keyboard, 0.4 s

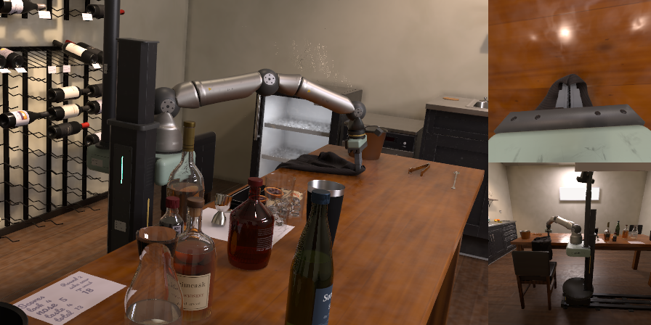R 486 536 2256, 18 98 2, -42 9 -90, 3. Base. Camera 1331, 2 24 97, 100 -8 0

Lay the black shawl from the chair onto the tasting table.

> d58 f6 s53 i1 l10 x1
